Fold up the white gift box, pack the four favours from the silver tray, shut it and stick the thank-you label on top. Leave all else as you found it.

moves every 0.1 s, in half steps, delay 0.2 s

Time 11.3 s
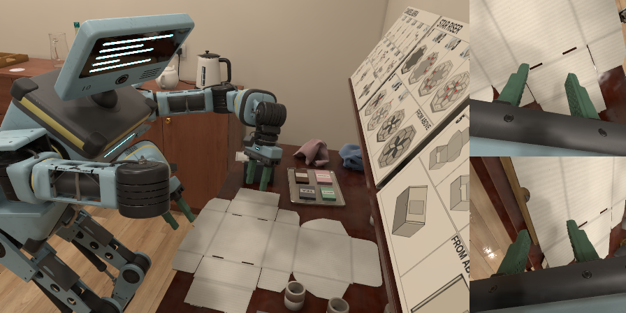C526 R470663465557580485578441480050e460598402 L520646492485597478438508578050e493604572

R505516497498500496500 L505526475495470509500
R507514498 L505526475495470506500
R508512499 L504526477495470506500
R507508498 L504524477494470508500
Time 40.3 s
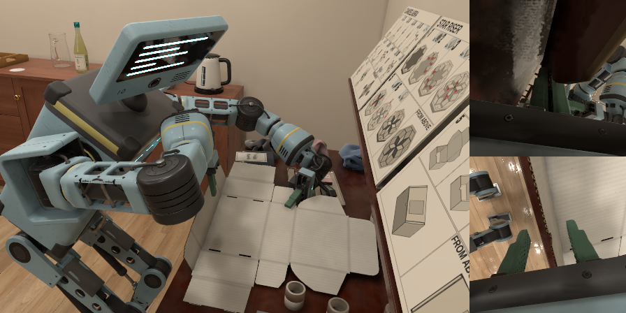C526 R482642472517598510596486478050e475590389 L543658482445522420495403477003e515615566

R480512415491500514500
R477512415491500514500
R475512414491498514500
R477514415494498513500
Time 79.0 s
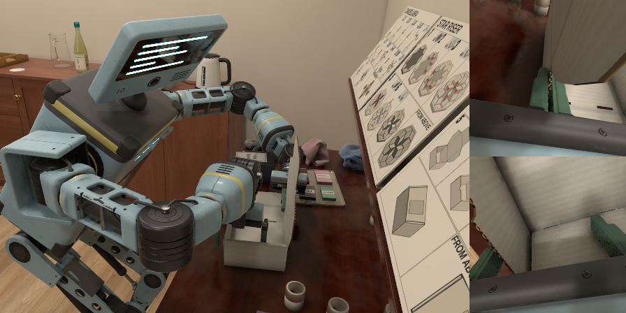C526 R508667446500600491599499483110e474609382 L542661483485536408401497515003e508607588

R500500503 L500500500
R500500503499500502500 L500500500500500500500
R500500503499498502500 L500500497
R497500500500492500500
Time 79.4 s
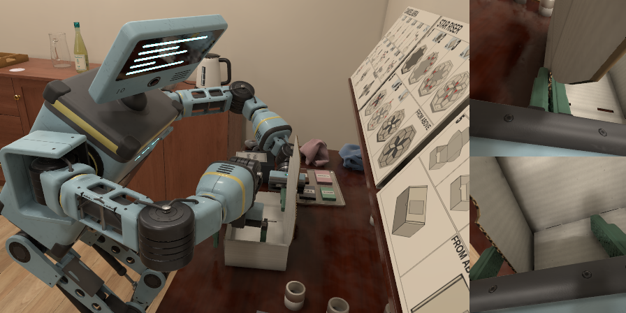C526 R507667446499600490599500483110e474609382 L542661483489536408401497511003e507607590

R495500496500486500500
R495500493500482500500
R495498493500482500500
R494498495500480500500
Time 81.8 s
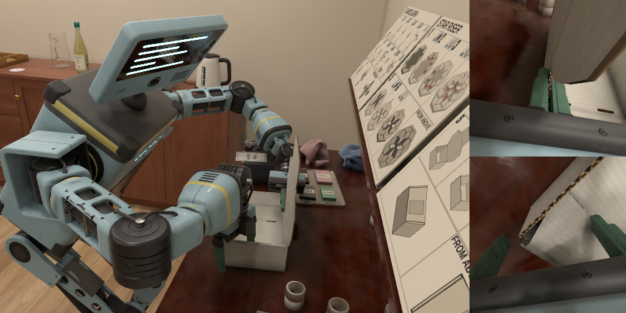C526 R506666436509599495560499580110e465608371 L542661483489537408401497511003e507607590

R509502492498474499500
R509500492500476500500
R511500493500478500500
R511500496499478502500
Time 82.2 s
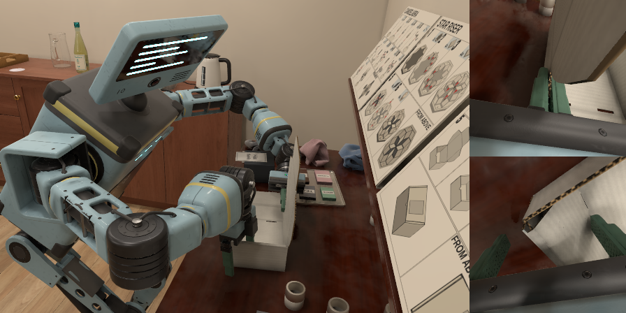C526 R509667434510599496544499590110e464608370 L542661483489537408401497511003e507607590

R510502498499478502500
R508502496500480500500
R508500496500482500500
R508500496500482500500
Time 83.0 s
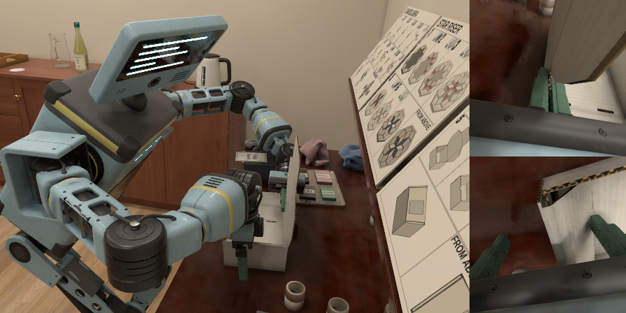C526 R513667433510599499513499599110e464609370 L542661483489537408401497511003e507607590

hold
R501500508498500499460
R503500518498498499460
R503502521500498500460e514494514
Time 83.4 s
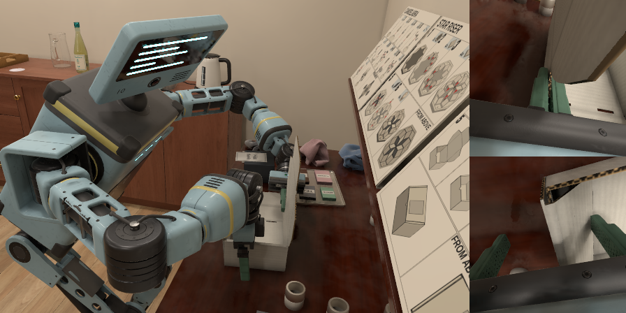C526 R513667432510599500511499599110e464609370 L542661483489537408401497511003e507607590

R503504518500500500460
R501506511500500500471
R501506506
R502510501
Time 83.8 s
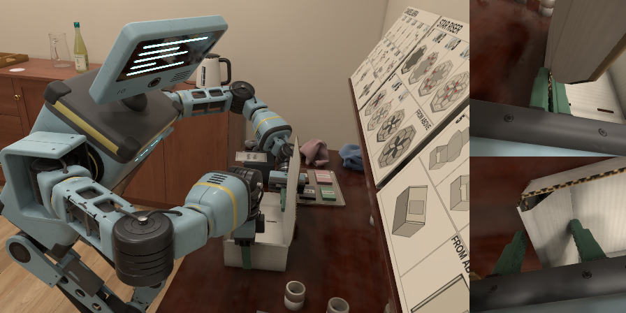C526 R514667436510599499510500599060e466608372 L542661483489537408401497511003e507607590

R502514501
R500516500
R500514500
R500510500
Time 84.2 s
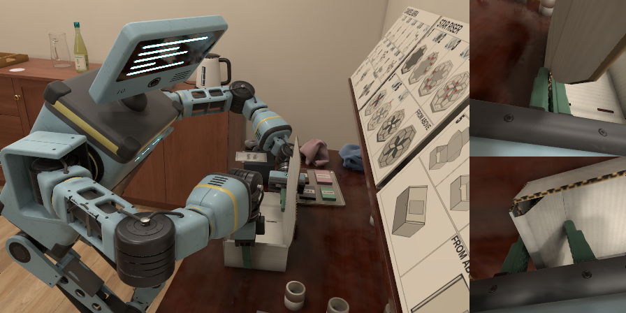C526 R514669437510599500510499599045e467609373 L542661483489537408401497510003e507607590

hold
R501502498
hold
hold
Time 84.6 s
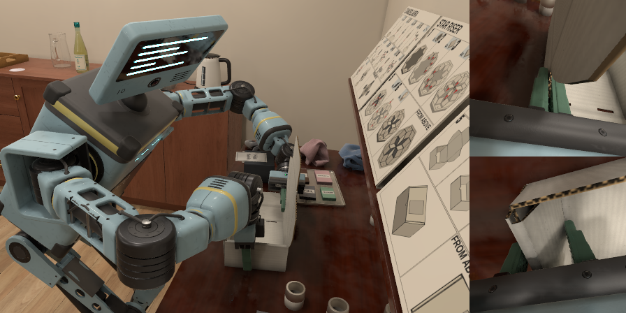C526 R514671437510599500510499599045e467610373 L542661483489537408401497511003e507607590

R498500496500500500460
R498500493500500500460
R498500493500500500460
R499502492497502500471
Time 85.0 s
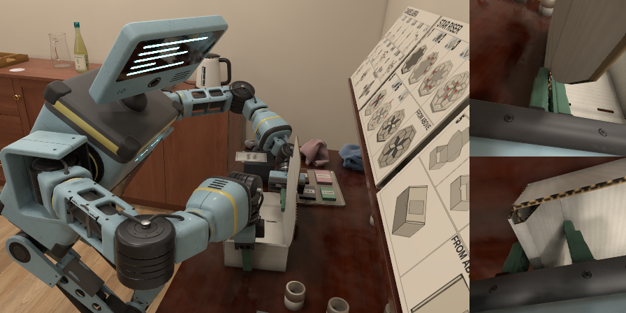C526 R514671437510599500510499599036e467610373 L542661483489536408401497511003e507607590

L502500504
R501502498
R501502498500500500500
hold
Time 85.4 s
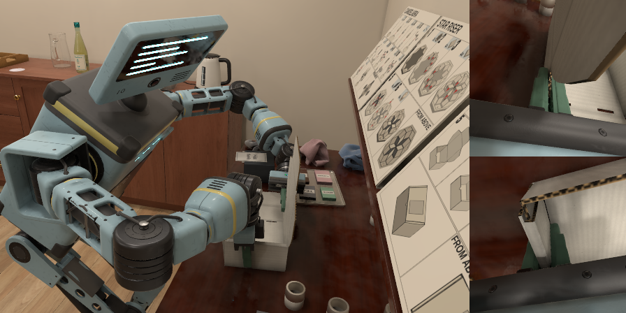C526 R514671436510599499510500599009e466610372 L542661483489537408401498511003e507607590

hold
R500502500500502500509 L500500500497500500528
hold
R500502500500500500500
hold
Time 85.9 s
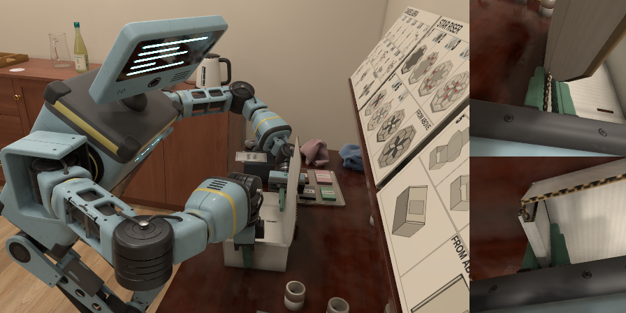C526 R514671436510599499511500599009e466610372 L542661483490536407401497510018e507608590

L500500503
L501500511506500499500
L500500521510500498500
L502500525513500497500
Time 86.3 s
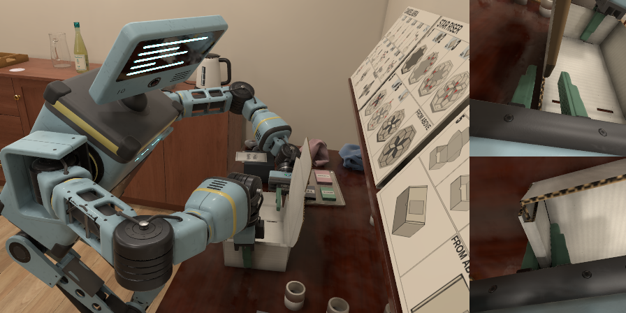C526 R514671436510599499510500599009e466610372 L542661484489536407401497510031e507608590

L501504530514500499500
L500502534515502497500
L500502537517502496500
L503502537517500496500
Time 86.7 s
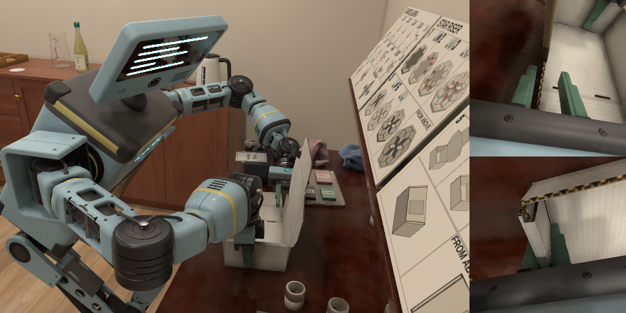C526 R514671436510599499510500599009e466610372 L542661489490545411401498510031e506603592

L503504534515500497500e490480512
L501504530514500499500
L499504526511500499500e491490511
L498502514507500498500
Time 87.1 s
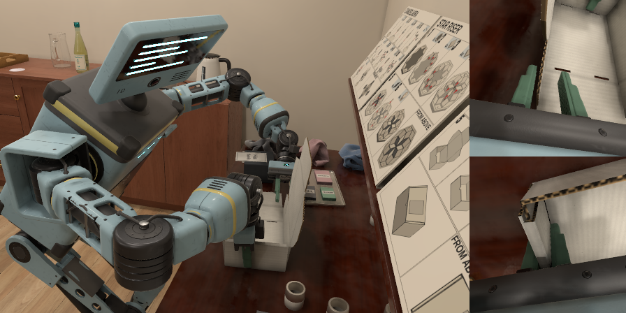C526 R514671436510599499510500599009e466610372 L543661497491555417401500511031e503597595

L501500506
hold
hold
hold
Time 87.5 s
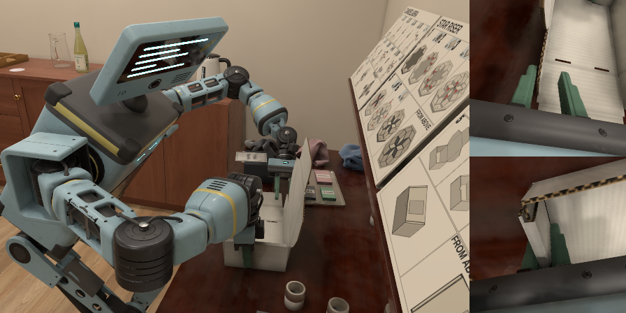C526 R514671436510599499510500599009e466611372 L543662500492559419401500510031e502595596

hold
R500502500500500500490 L493502502503498500500
L485502503e494498510
L481500505506496499500
L481502505507494501500e491490511
L477504499508494499500
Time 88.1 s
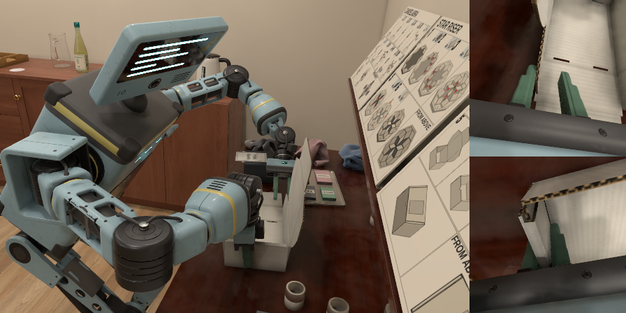C526 R514671436510599499510500599009e466610372 L541662500492560420400500510031e501594597

L475502495508494499500
L474500491511492499500e495470493
L475500489513490500500
L476498485513488500500e500460479
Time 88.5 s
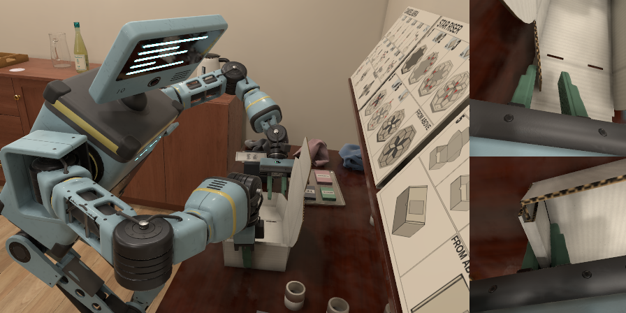C526 R513671436510599499509500600009e466610372 L537662500496564423400500505031e500590598

L475498479512486502500
L476498475510484501500
L479498472510484501500e500436440
L485498474510484501500e501452449
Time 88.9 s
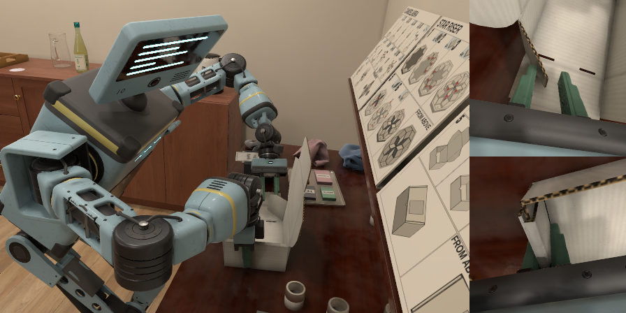C526 R513671436510599499510500600009e466610372 L531662497503571429400500496031e499582594

L490498478507486501500e502470460
L492498478504488501500e503478466
L492500478503488503500e503484469
L495498478502488501500e502488473
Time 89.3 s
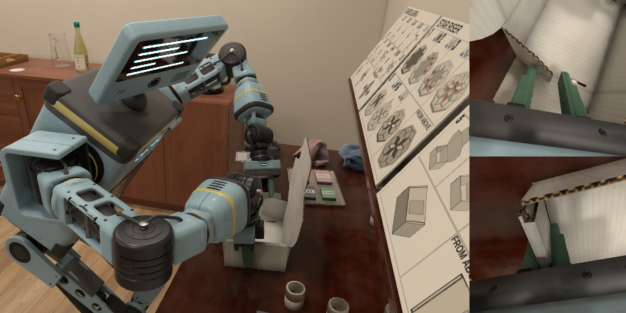C526 R514671436510599499510500600009e466610372 L528661492511575435401501484031e500571583

L495500481502490501500e502492478
L494502479502490501500
L498502475502484501500
L502502470500480500500e527564520
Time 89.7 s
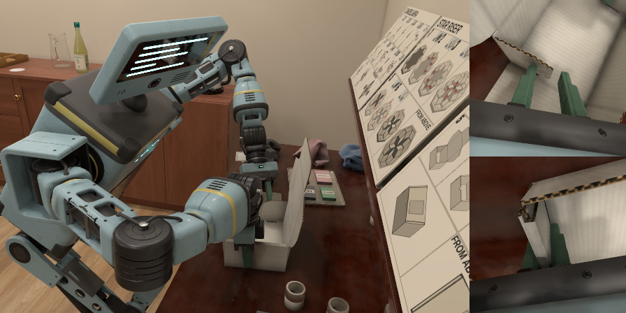C526 R514671436510599499510500599009e466611372 L526661488515576437403500477031e500568577

L506500471500478500500e527564515
L506498471503480500500e524550499
L506498471503482500500
L509500474500482500500
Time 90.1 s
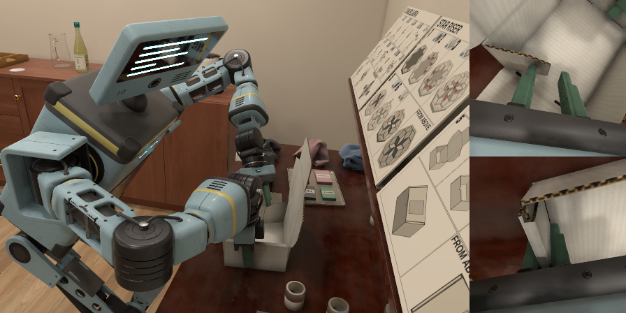C526 R514671436510599499510500599009e466610372 L526662482522577440406500466031e505578579

L509502476500484500500
L511502478502484501500
L514504480502486501500
L513502485500488500500
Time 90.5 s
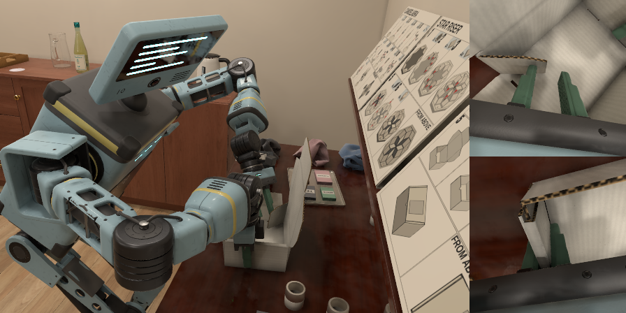C526 R514671436510599499510500599009e466610372 L528661476530578445412500452031e508583575

L506502492
L503502497
hold
hold
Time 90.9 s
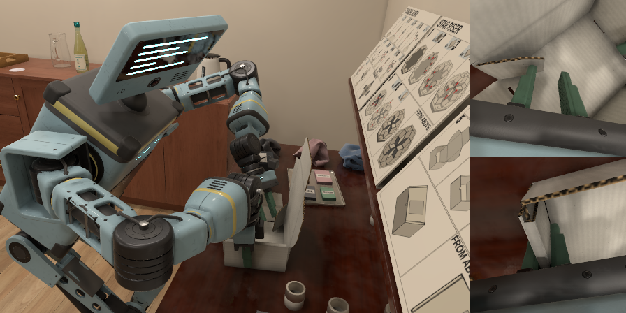C526 R514671436510599499510500599009e466610372 L530662473534579449417500445031e510585570

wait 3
L503502500
hold
hold
L503500513500506500470e497506519
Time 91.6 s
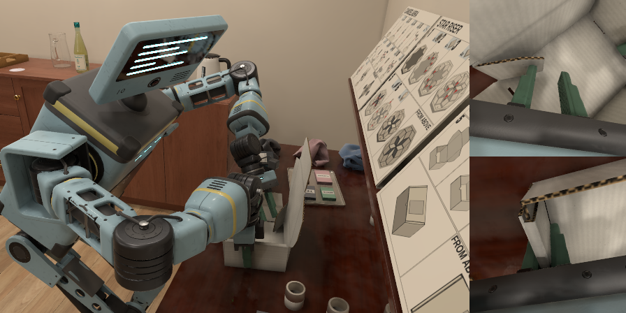C526 R514671436510599499510500599009e466610372 L530662473534578449417500445030e510585570

L504498524500512500500e494512539
L504498529498514499500
L504496529497516500500e488510545
L504496532497520500500e487514549
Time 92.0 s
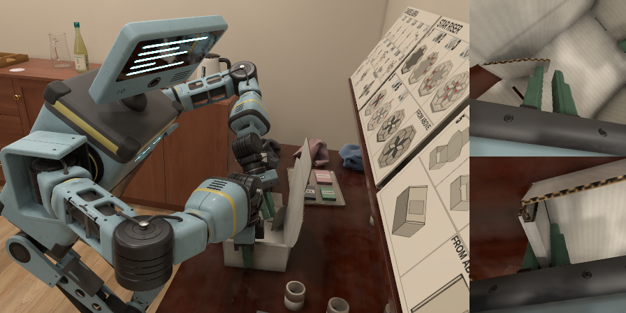C526 R514671436510599499510500599009e466610372 L530662475533579448415500447013e509586574

L502498535498522499500e486520551
L502500535498524499500e485522550
L502502535498526499500e483526551
L508498538497526500500
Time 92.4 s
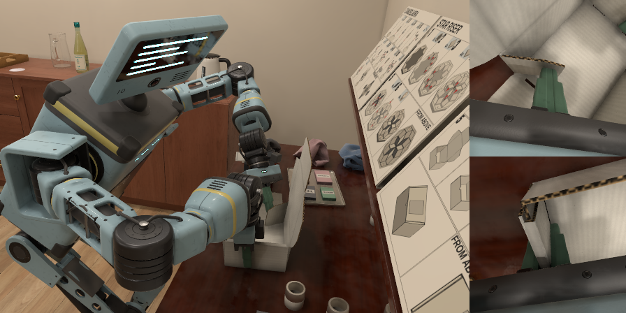C526 R514671436510599499510500599009e466610372 L531661482525577442408500461000e507589585

L506498539497526500500
L496492536496524499500
L483488536498522499500
L465478533500520500500
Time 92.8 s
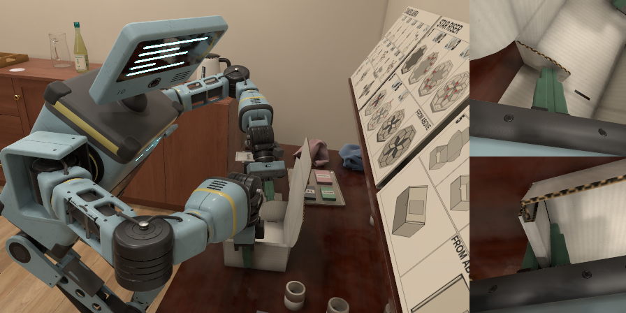C526 R514671436510599499510500599009e466610372 L532661491514576437402500479000e503594595

L450470529500518500500
L442468529498518499500
L439474530500518500500
L439478527499520502500e469500534
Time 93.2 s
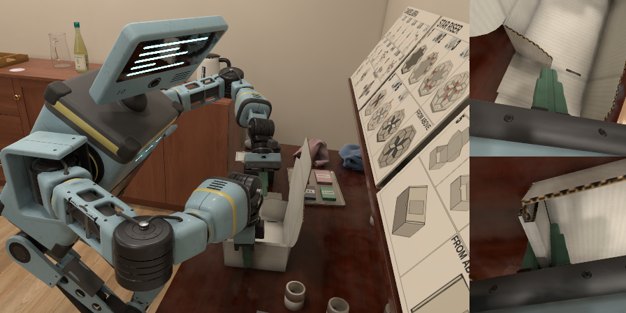C526 R514671436510599499510500599009e466610372 L525656498505575434400500493000e497597604

L437482526497520500500
L437490523497514500500
L437496516499508502500
L444504508
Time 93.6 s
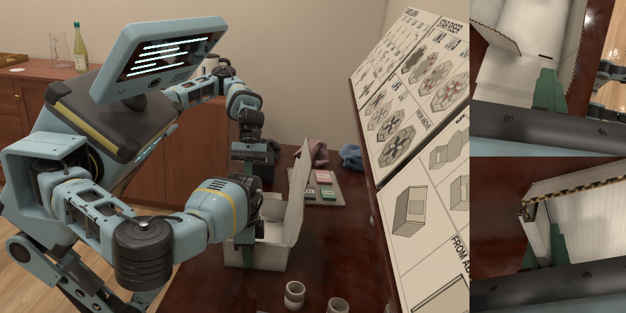C526 R514671436510599499510500599009e466610372 L512651504496575433400500507000e490597612

L453512503
L472522500
L490528497
L499530494e511500491
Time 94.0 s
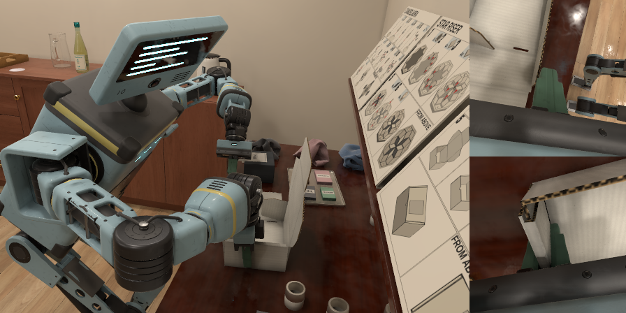C526 R514671436510599499510500599009e466610372 L500652506493574433401500511000e485599616

L501530496
L501528496
L501526496
L501516496
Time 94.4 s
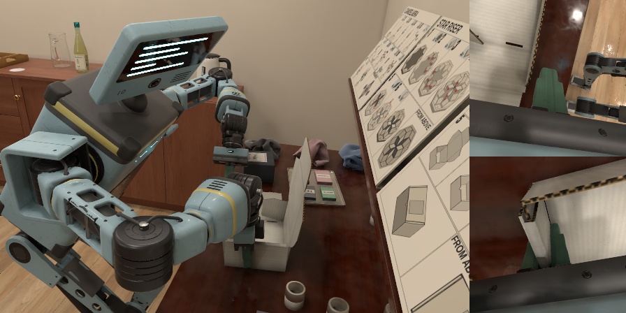C526 R514671436510599499510500599009e466611372 L499658505493574433401500511000e487600615

L501506498
hold
hold
L510498498
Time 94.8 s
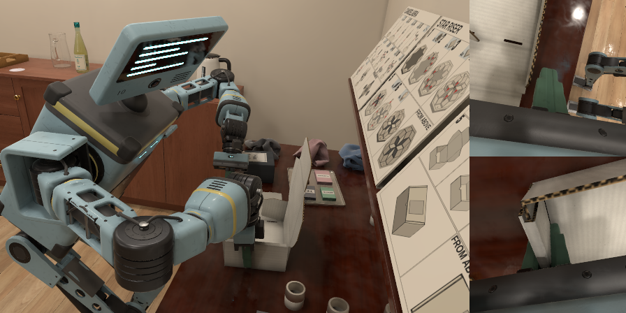C526 R514671436510599499510500599009e466611372 L499662504493574433401500511000e488601614

L521496494
L526496493
L526498493
L526502493
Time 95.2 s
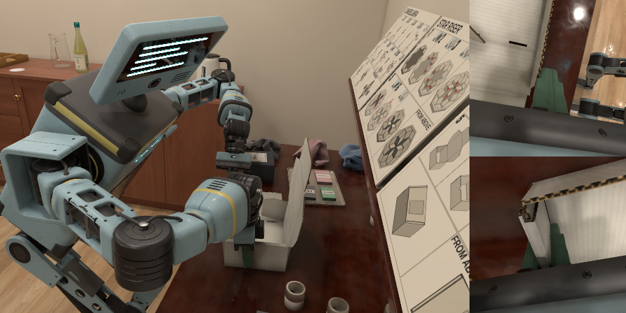C526 R514671436510599499510500599009e466611372 L502661504493574433401500511000e489601613

L529504493501500498500
L531510497
L533516499503500500500
L532514493e517496480
